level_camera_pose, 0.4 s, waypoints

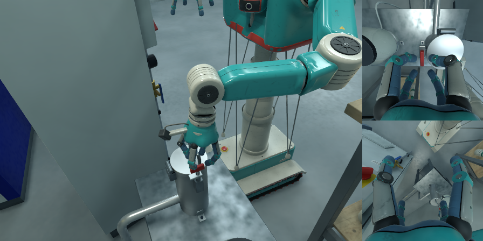R 13 261 898, 0 100 0, 36 0 -93, 126, tips 0 -73 123, 72 0 123, 0 72 123, -72 0 123. L -6 486 410, -12 99 -5, -91 -9 41, 36, tips 0 25 123, 24 0 123, 0 -25 123, -25 0 123. Camera 1394, -7 65 76, 99 10 0
R503565474500600500536500407126t500500500i500500500m500500500r500500500 L498621353488599495409491541036t500500500i500500500m500500500r500500500

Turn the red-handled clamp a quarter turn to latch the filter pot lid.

L498629352490599496409493541031t500495500i496500500m500504500r504500500
